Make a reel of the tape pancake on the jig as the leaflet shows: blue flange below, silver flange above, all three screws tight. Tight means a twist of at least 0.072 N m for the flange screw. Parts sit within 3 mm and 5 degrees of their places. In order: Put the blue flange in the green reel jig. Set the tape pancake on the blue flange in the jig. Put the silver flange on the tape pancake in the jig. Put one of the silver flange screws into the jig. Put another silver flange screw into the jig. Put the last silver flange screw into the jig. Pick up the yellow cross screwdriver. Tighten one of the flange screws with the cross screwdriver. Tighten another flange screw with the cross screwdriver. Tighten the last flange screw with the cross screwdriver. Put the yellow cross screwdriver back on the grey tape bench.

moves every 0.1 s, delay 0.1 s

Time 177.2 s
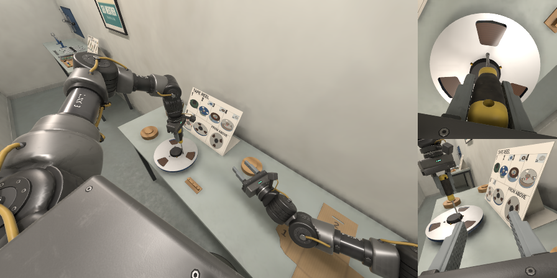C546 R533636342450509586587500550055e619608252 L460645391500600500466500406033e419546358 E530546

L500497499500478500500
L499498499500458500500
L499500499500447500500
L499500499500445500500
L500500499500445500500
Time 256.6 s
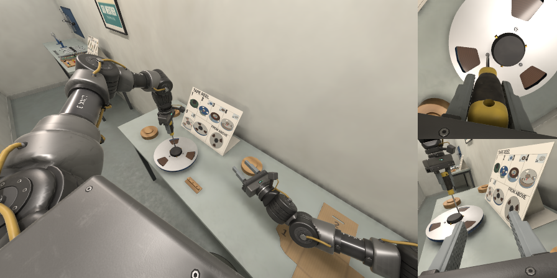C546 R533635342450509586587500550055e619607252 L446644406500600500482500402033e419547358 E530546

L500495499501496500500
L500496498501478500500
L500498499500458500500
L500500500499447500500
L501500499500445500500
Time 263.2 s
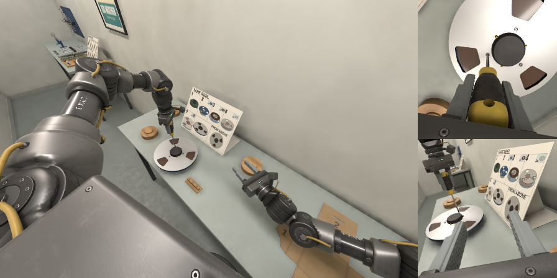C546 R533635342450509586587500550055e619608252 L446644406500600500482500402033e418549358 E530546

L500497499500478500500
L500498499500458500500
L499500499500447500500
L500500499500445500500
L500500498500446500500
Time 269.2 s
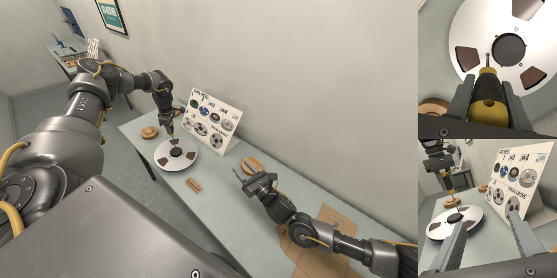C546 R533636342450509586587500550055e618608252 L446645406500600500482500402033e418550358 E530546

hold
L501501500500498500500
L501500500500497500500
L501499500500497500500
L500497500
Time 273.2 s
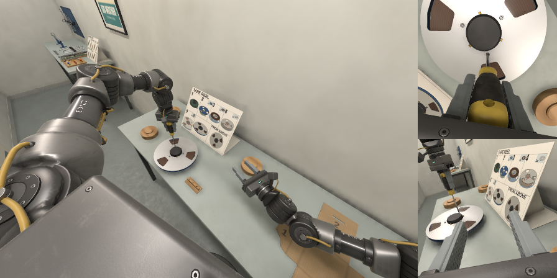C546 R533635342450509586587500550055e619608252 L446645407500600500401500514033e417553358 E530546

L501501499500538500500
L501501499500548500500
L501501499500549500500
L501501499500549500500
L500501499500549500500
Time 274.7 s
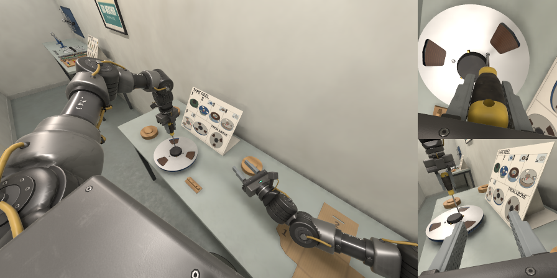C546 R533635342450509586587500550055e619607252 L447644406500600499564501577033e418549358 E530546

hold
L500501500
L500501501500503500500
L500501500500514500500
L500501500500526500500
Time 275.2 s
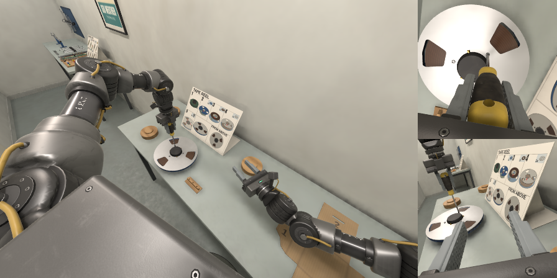C546 R533635342450509586587500550055e619607252 L447644406500600500565500576033e418549358 E530546

L500501499501533500500e498501499
L499501501500533499500
L499501501500522499500
hold
L500501500501503500500
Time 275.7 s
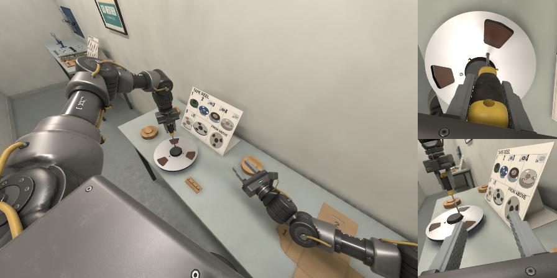C546 R533635342450509586587500550055e619607252 L446645406500600499592500540033e418549358 E530546

L500501500
hold
L500501501500503500500
L500501501500509500500
L500501501500516500500
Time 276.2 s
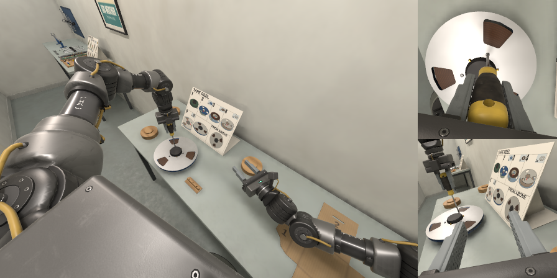C546 R533635342450509586587500550055e619607252 L446645405500600500593500537033e418549358 E530546

L500501499501520500500e498502499
L500501499501520500500
L501501500500513500500
L501501500500506500500
hold
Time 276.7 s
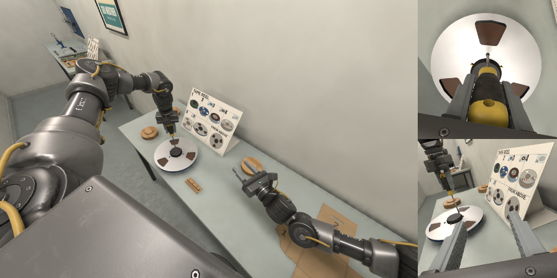C546 R533636342450509586587500550055e618608252 L447646405500600500599500512033e418550358 E530546

hold
L499501500500501499500
L499501500500499499500
L500501500
L501500500500498500500
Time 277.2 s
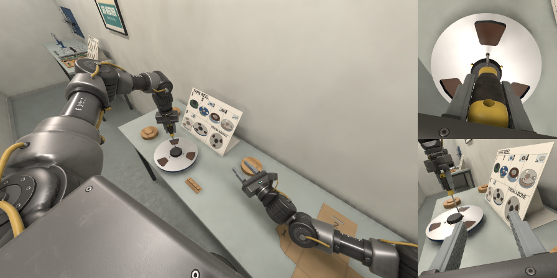C546 R533636342450509586587500550055e618608252 L446646405500600500599500512033e417550358 E530546

hold
hold
L499498500500499499500
L499497500
L500496500
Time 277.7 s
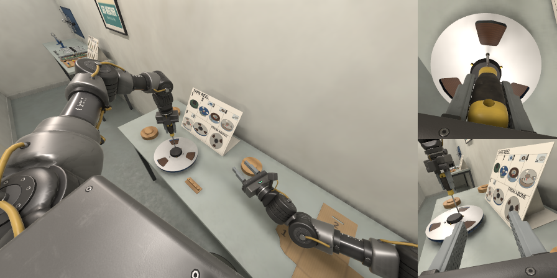C546 R533636342450509586587500550055e618608252 L446646405500600500599500514033e417550358 E530546

L501496500
L501496499
L500497500
L499498500
hold
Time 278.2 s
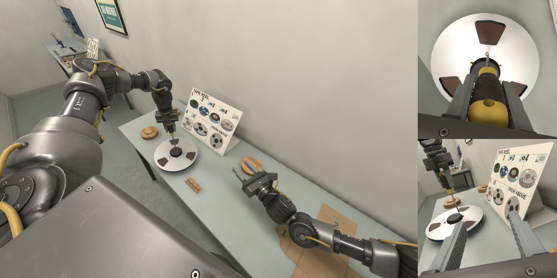C546 R533636342450509586587500550055e618608252 L446644405501600500599499514033e416549358 E530546

hold
hold
L501495499
L501491499
L502487499500499500500
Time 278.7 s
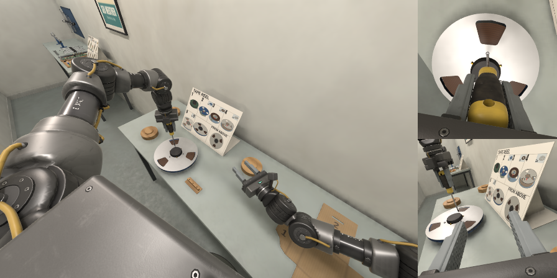C546 R533636342450509586587500550055e618608252 L446643405501600500599499514033e416549357 E530546

L505485498
L513483494500497500500
L523484490500495500500
L530487487499495500500
L534492484499495500500
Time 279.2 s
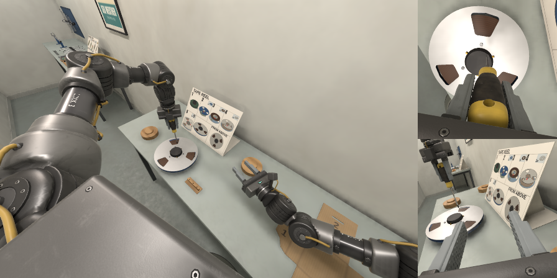C546 R533636342450509586587500550055e619608252 L453635402501600500598499520033e416545357 E530546

L537494480500495500500
L538496478500495500500
L538496477500495500500e519496504
L539497477499494500500e523490504
L539498477499494500500
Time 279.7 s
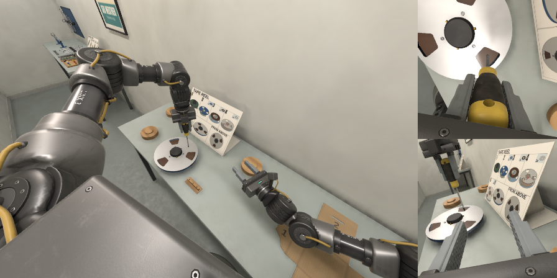C546 R533635342450509586587500550055e619607252 L472632392500600500596500528033e424543359 E530546

L540498475500495500500
L538500474500495500500
L539499474500495500500e527498503
L538499476499495500500
L538498476499495499500
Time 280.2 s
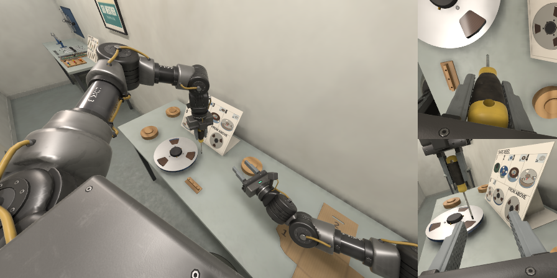C546 R533635342450509586587500550055e619608252 L492632379500600500593500538033e437541361 E530546

L539499476499495499500e533492499
L540499477499496500500
L540498477499496500500
L538499475499495499500
L534500473499495499500
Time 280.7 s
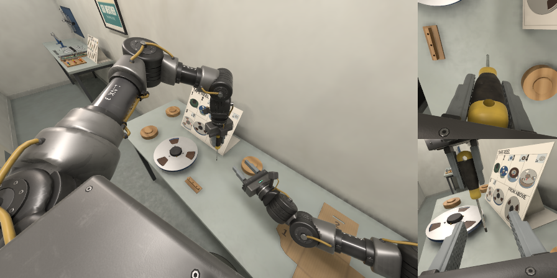C546 R533634342450509586587500550055e619607252 L513630367500600498589500546033e455538361 E530546

L530500470499496499500e528500496
L526500467
L524499467500499500500
L521500470
L518500474
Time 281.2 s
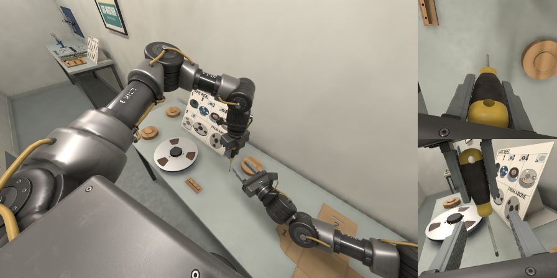C546 R533636342450509586587500550055e618608252 L527632351501600498586500550033e469540359 E530546

L513500478
L510500482
L507499486
L505499490
L503499495
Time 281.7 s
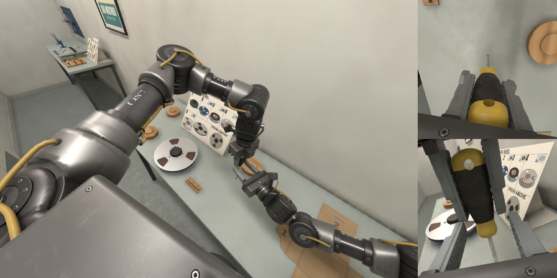C546 R533636342450509586587500550055e618608252 L533632341501600498586500550033e477541356 E530546

L501500498
hold
hold
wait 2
R500500500500500500460
R500500500500500500460
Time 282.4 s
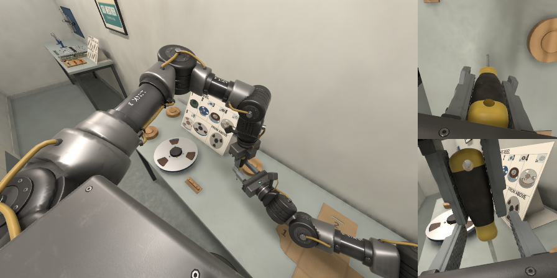C546 R533636342450509586587500550055e619608252 L534632340501600498586500550033e478541356 E530546

R500500500500500500460
R500500500500500500462
R501500500
hold
hold
hold
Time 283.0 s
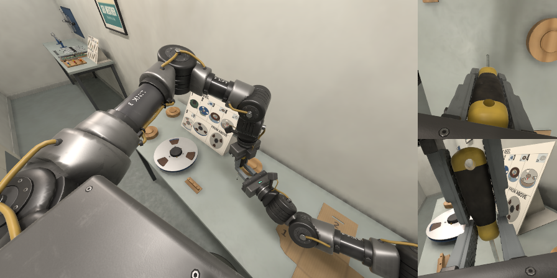C546 R533636342450509586587500550026e618608252 L534632340502600498586500550033e478541356 E530546

L499500500500500500519
hold
hold
hold
hold
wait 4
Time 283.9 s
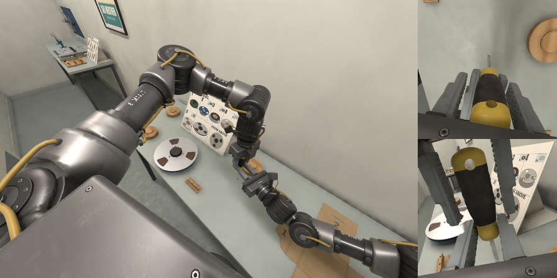C546 R533636342450509586587500550026e618608252 L534632340502600498586500550052e478541356 E530546

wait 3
L500494500e500491498
L500487500e500482497
L500479500e499474495
L500473500
L499470500
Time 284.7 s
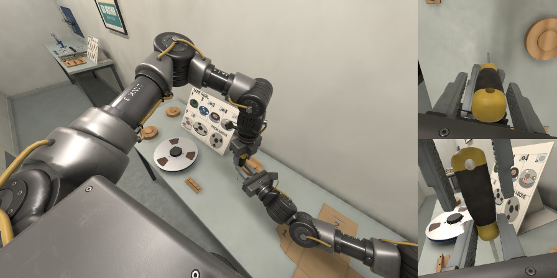C546 R533635342450509586587500550026e619607252 L534625340502600498586500550052e478534355 E530546

L499468501
L499470501e496475494
L500471501e497470491
L500476500
L499483500
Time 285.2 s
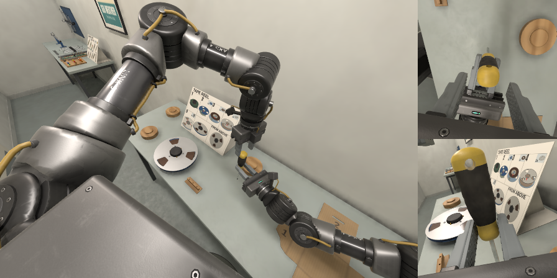C546 R533635342450509586587500550026e619607252 L534609341502600498587499550052e475521352 E530546

L500491500
hold
hold
hold
R503499499499500501500
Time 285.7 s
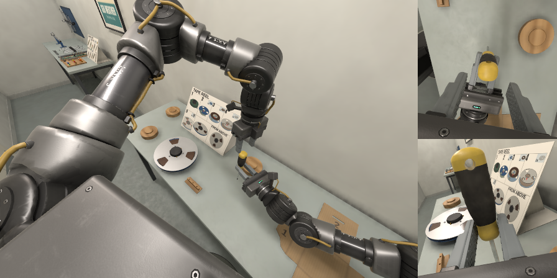C546 R533635342450509586587500550026e619608252 L534606341502600498586500550052e474518351 E530546

R506499498498500501500
R508499498497500501500
R509499498495501501500
R512499497494501501500
R514500496493501502500
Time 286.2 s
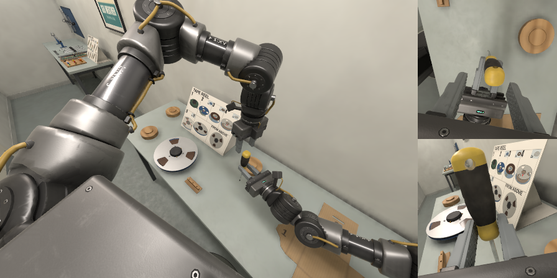C546 R537635341451513586587505549026e621605251 L534606341502600498586500550052e474518351 E530546

R517500495493501502500
R519500494492501502500
R520500493490501503500
R522499492489502503500
R526500491489504503500
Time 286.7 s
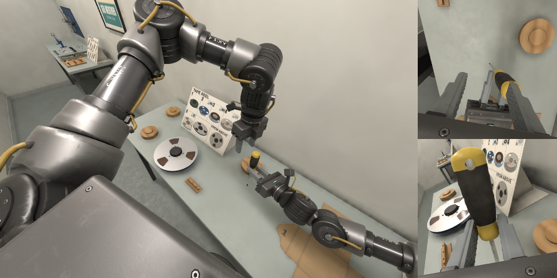C546 R546635338452524584588516545026e629599247 L534606341502600498586500550052e474518351 E530546

R528500491489505503500e518477490
R530501489487505504500
R532501488486505504500
R533502485485506505500
R534501484485507505500
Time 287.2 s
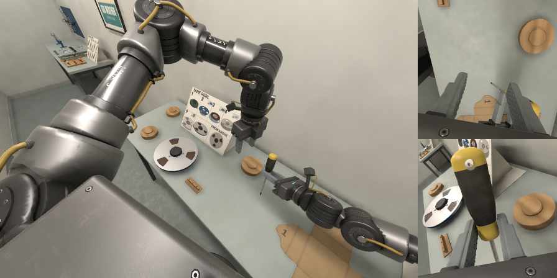C546 R562636333457540581590531532026e639587241 L534606341502600498586500550052e474518351 E530546

R536502481485509505500
R537502479485510505500
R535502478485510505500e513475481
R535502478485511505500
R534502476486511505500 L499500500
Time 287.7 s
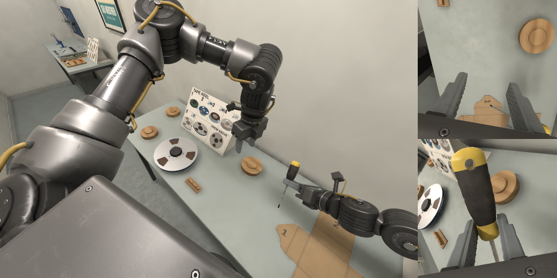C546 R580637322466557575589545507026e647575230 L534606341502600498586500550052e474518351 E530546

R534502474487512505500
R534501472487513505500e509479477
R534501471487513505500 Le501497498
R534501469487513505500
R534501468488513504500
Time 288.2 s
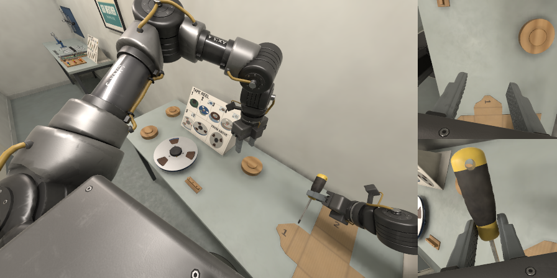C546 R598637308476571566582551476026e652564218 L533606341502600498586500550052e474518351 E530546

R533503467488514504500
R532502467489515505500
R531503466489515505500
R531503465490515504500
R531504464490515504500e499489473
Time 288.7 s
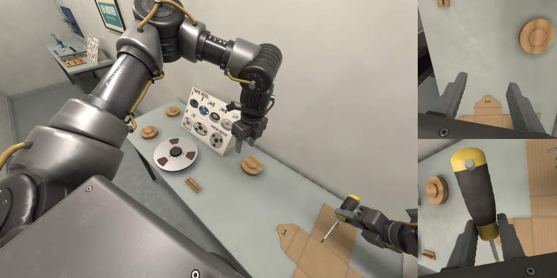C546 R615639291485581556568550446026e653558202 L533606341502600498586500550052e474517351 E530546

R531504464490515504500
R530504465490515504500
R530504465491516504500
R529504467492517504500
R528505468492516504500
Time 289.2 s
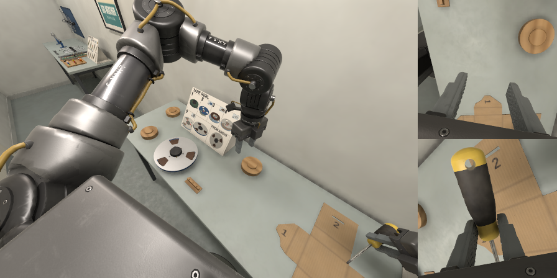C546 R631641272493589545545543422026e652555187 L533607341502600498586500550052e474517351 E530546

R528506467491516504500
R528507467491517503500
R527507467492517503500
R527508467493517503500
R527509466493517503500
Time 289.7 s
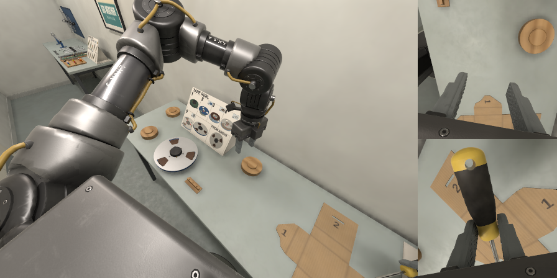C546 R646645255498594533516533407026e650555176 L533607341502600498586500550052e474517351 E530546

R527510466493517503500
R527512467493517503500
R527513467493518503500
R526513469493518503500
R524512471494517503500
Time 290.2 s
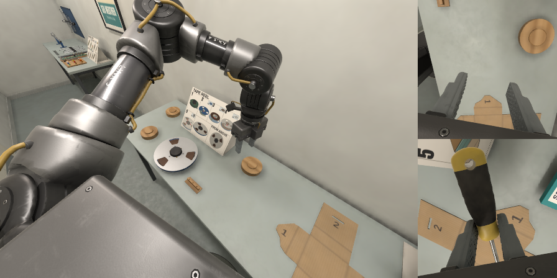C546 R660651238501598521484521404026e648556169 L533607341502600498586500550052e474517351 E530546

R523512473494517502500
R520512477494517502500
R519511480494517502500
R517510483494517501500
R516510485495516501500
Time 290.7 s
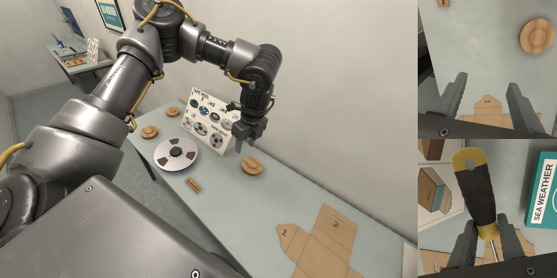C546 R671657225501599510454510412026e648557170 L533607341502600498586500550052e474517351 E530546

R514510486495515501500e505500511
R514511488495514501500
R513512490496513501500
R512515491497511502500
R512516493498508501500
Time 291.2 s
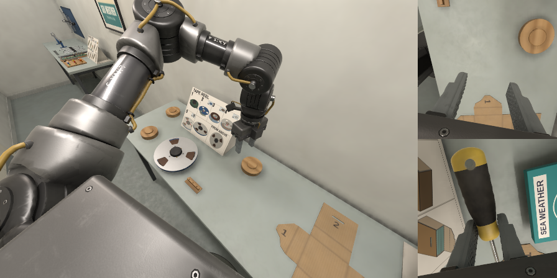C546 R678664219500600502433502426026e650558176 L533607341502600498586500550052e474517351 E530546

R513520495499504501500
R512524497
R508523499501500500500
R503520499
R500517499
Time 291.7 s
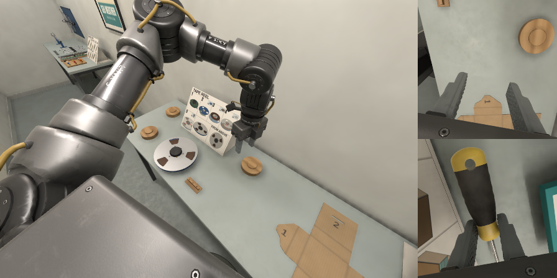C546 R684675217499600501429500430026e651563184 L533607341502600498586500550052e474517351 E530546

R499514499
R499511500
R500509500
R500505500
hold
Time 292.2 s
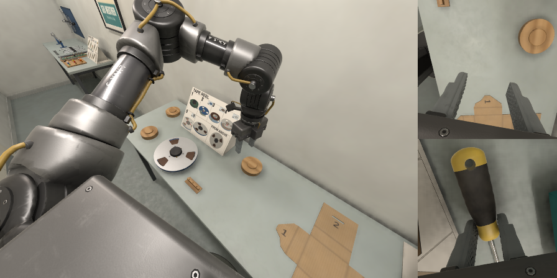C546 R684682216499600501429500430026e651567187 L533607341502600498586500550052e474517351 E530546

hold
hold
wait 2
R500499501
hold
hold
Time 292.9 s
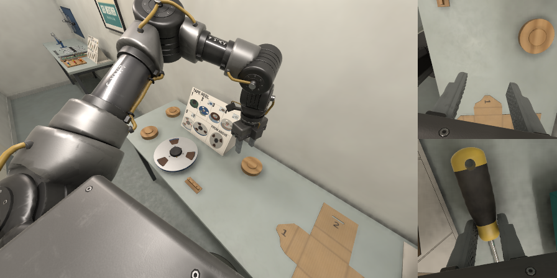C546 R684682217499600501429500430026e651567187 L533607341502600498586500550052e474517351 E530546

hold
R500500500
R500502500
R499504500
R499505500
R500505500
R500505499
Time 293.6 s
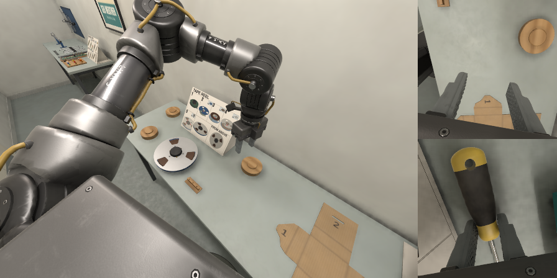C546 R684683217499600501429500429026e651568188 L533607341502600498586500550052e474517351 E530546

R500505500
R500504500
R500504500
hold
R499501500
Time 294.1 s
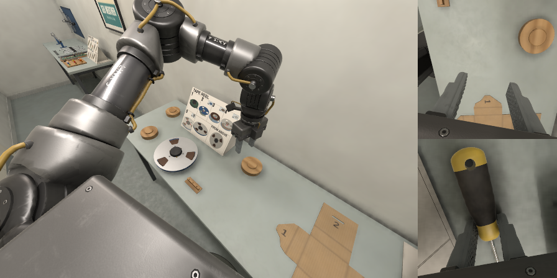C546 R684686217499600501429500430026e651570190 L533607341502600498586500550052e474517351 E530546

hold
hold
hold
R500499500500500501507
hold
R500500500500500500514
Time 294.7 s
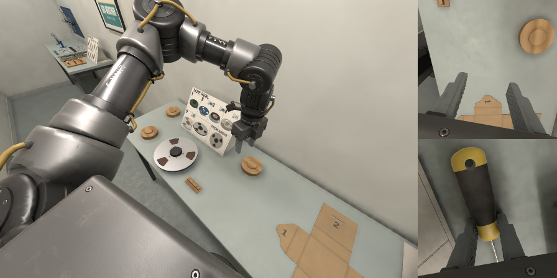C546 R684686217498600501429500430026e651570190 L533607341502600498586500550052e474517351 E530546

R500500500500500500504
hold
hold
R499500500500500500510
hold
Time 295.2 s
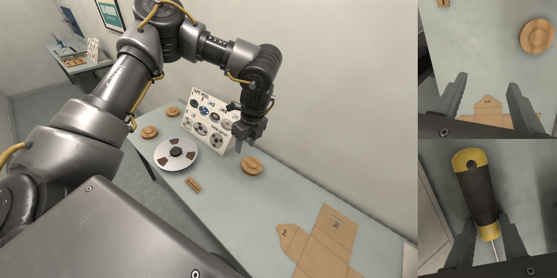C546 R684686217498600501429500430031e651570190 L533607341502600498586500550052e474517351 E530546

hold
hold
hold
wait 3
R500490500500500499500e502491497
R500480500500500499505
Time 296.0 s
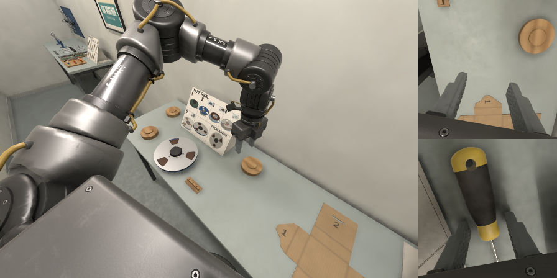C546 R684686217498600501429500430046e651570190 L533607341502600498586500550052e474517351 E530546

R500467500499500499500
R498459500499500499509
R492455499
R485456496499500500511
R481457496
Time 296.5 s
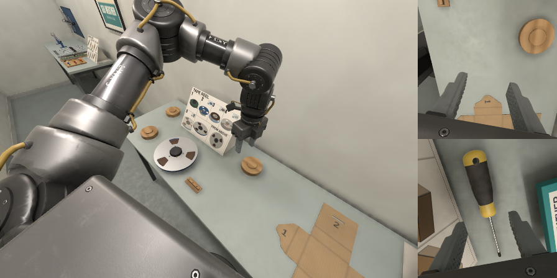C546 R683669217500600501429501430055e651560180 L533606341502600498586500550052e474517351 E530546

R480460497500500501504
R483468497
R487478498
R493488499499500500500
hold
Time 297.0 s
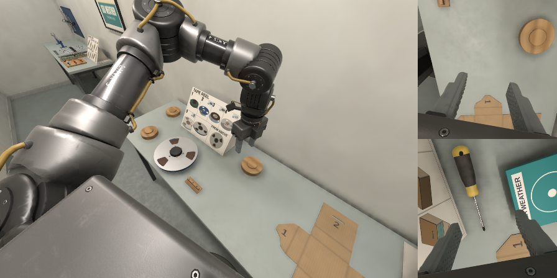C546 R674651215500600501429500430070e647556167 L534606341502600498586500550052e475517351 E530546

hold
hold
R499500500
hold
hold
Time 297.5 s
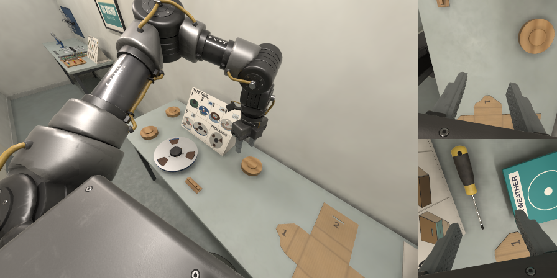C546 R673650215500600500429500430070e647555167 L533606341502600498586500550052e474517351 E530546

hold
hold
hold
hold
hold
